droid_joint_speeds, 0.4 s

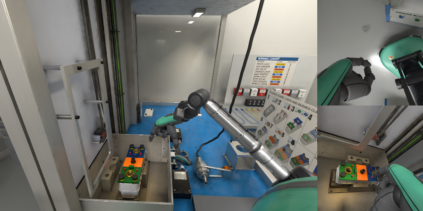R joints 16 58 8 115 72 -86 0, 443 -340 1123, -2 6 -100, 93 37 0, 72, tips 15 -12 123, 15 106 124, 6 43 74, -10 40 66, -22 39 60. L joints 73 60 -74 129 95 -102 85, 251 153 1062, -76 -13 -63, -60 -23 77, 0, tips 33 -78 95, 29 -110 121, 5 -40 64, -10 -37 59, -22 -38 54. Torso joints 364. Base. Head -36 21. Camera 87 -56 1460, 75 -55 -37, -58 -81 1

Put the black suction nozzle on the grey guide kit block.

[-0.01, 0.00, 0.02, 0.01, 0.00, 0.00, 0.00, 0.25, 0.000, 0.000, 0.000, 0.000, 0.000, 0.000, 0.000, 0.000, 0.000, 0.000, 0.000, 0.000, 0.000, 0.000, 0.000, 0.00, 0.01, 0.00, 0.01, 0.00, 0.00, 0.01, 1.00, 0.000, 0.000, 0.000, 0.000, 0.000, 0.000, 0.000, 0.000, 0.000, 0.000, 0.000, 0.000, 0.000, 0.000, 0.000, 0.000, 0.000, -0.034, 0.055, 0.00, 0.00]
